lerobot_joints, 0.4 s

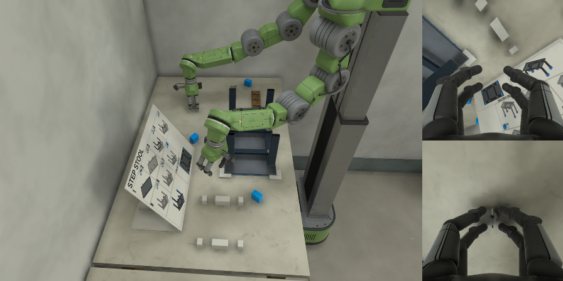R joints -8 29 26 26 151 97 -124, 612 -126 870, 0 0 -100, 21 -98 0, 20, tips 18 -18 147, 18 18 147, -18 18 146, -18 -18 147. L joints 33 -10 62 58 61 -136 -111, 468 403 1003, 13 -11 -99, 67 74 0, 37, tips 18 26 146, 18 -27 146, -18 -26 146, -18 27 146. Torso joints 837. Base. Camera 384 1127 1874, 8 -70 -71, -100 -8 -4
{"right_j1.pos": -7.6, "right_j2.pos": 29.1, "right_j3.pos": 25.6, "right_j4.pos": 25.9, "right_j5.pos": 150.7, "right_j6.pos": 96.5, "right_j7.pos": -123.9, "right_grip.pos": 16, "right_thumb_x.pos": 18.5, "right_thumb_y.pos": -17.8, "right_thumb_z.pos": 146.8, "right_index_x.pos": 18.4, "right_index_y.pos": 18.2, "right_index_z.pos": 146.7, "right_middle_x.pos": -18.4, "right_middle_y.pos": 18.3, "right_middle_z.pos": 146.5, "right_ring_x.pos": -18.4, "right_ring_y.pos": -18.3, "right_ring_z.pos": 146.6, "left_j1.pos": 33.5, "left_j2.pos": -10.4, "left_j3.pos": 62.1, "left_j4.pos": 58.3, "left_j5.pos": 61.3, "left_j6.pos": -136.4, "left_j7.pos": -110.9, "left_grip.pos": 29, "left_thumb_x.pos": 18.4, "left_thumb_y.pos": 26.5, "left_thumb_z.pos": 146.2, "left_index_x.pos": 18.4, "left_index_y.pos": -26.6, "left_index_z.pos": 146.0, "left_middle_x.pos": -18.4, "left_middle_y.pos": -26.3, "left_middle_z.pos": 146.1, "left_ring_x.pos": -18.4, "left_ring_y.pos": 26.7, "left_ring_z.pos": 146.4, "t1.pos": 836.9, "forward.pos": 0.0, "left.pos": 0.0, "turn_left.pos": 0.0}

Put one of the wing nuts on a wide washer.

{"right_j1.pos": -7.6, "right_j2.pos": 29.6, "right_j3.pos": 25.1, "right_j4.pos": 25.6, "right_j5.pos": 150.8, "right_j6.pos": 96.3, "right_j7.pos": -123.8, "right_grip.pos": 3, "right_thumb_x.pos": 18.5, "right_thumb_y.pos": -9.1, "right_thumb_z.pos": 146.8, "right_index_x.pos": 18.4, "right_index_y.pos": 9.5, "right_index_z.pos": 146.7, "right_middle_x.pos": -18.4, "right_middle_y.pos": 9.7, "right_middle_z.pos": 146.5, "right_ring_x.pos": -18.4, "right_ring_y.pos": -9.7, "right_ring_z.pos": 146.6, "left_j1.pos": 33.4, "left_j2.pos": -10.4, "left_j3.pos": 62.1, "left_j4.pos": 58.2, "left_j5.pos": 61.3, "left_j6.pos": -136.4, "left_j7.pos": -110.9, "left_grip.pos": 29, "left_thumb_x.pos": 18.4, "left_thumb_y.pos": 25.7, "left_thumb_z.pos": 146.2, "left_index_x.pos": 18.4, "left_index_y.pos": -26.7, "left_index_z.pos": 145.9, "left_middle_x.pos": -18.4, "left_middle_y.pos": -26.4, "left_middle_z.pos": 146.0, "left_ring_x.pos": -18.4, "left_ring_y.pos": 26.8, "left_ring_z.pos": 146.3, "t1.pos": 836.9, "forward.pos": 0.1, "left.pos": -0.1, "turn_left.pos": 0.0}
